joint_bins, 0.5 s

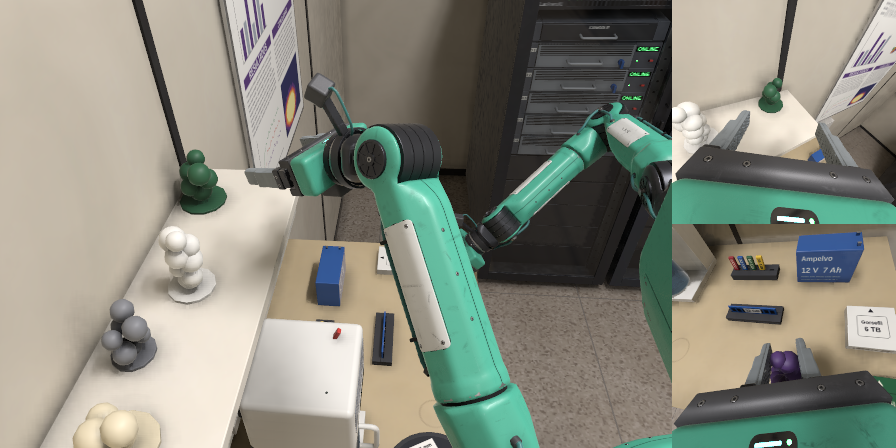R joints -10 77 -27 121 -164 26 55, 488 -394 135, 71 21 -67, 28 -96 -1, 33. L joints 98 21 -53 81 -116 69 23, 745 22 759, 75 -54 -39, -58 -81 0, 91. Torso joints 856. Camera 581 615 1158, 12 -75 -65, -99 -12 -5

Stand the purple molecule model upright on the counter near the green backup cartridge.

111 87 145 104 139 122 77 54 142 85 104 61 90 128 155 211 128
